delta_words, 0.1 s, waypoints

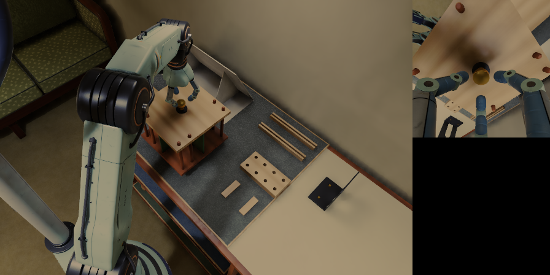R -83 764 671, 0 100 0, 52 -1 85, 46, tips 0 -31 146, 27 16 147, -27 15 147. Base. Camera 1876, 0 83 56, 100 0 0

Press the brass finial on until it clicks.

R right 0 tipaway 0 open 1t500500500i500500499m500500499 B500500500
